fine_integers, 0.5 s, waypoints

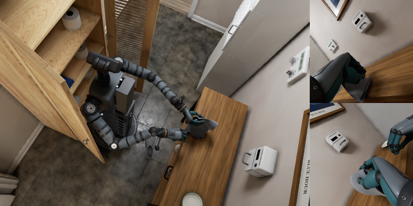R -624 -87 1003, -96 -28 -7, -29 96 7, 9, tips 12 35 124, 21 59 125, 4 59 125, -12 57 122, -28 55 109. L -564 81 948, -66 -22 -72, 68 23 -69, 0, tips 14 -41 124, 21 -49 125, 4 -50 125, -13 -51 122, -28 -52 109. Camera -346 549 2402, 4 -39 -92, -91 -39 13
-62369,-8739,100302,2908,-16140,1657,916,1178,3495,12371,2107,5898,12487,432,5925,12544,-1236,5662,12192,-2799,5541,10902,-56420,8071,94819,-14972,-20857,8401,0,1379,-4053,12372,2148,-4913,12518,443,-4962,12471,-1296,-5130,12155,-2803,-5233,10910

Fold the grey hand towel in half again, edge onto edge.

-62405,-7921,102259,2423,-15750,1748,0,1621,5024,11884,2028,5113,12195,460,5339,12330,-1209,5383,12084,-2791,5536,10903,-56413,8081,94826,-14971,-20858,8401,13,1384,-4361,12212,2156,-5014,12518,449,-4925,12450,-1295,-5136,12154,-2799,-5239,10910
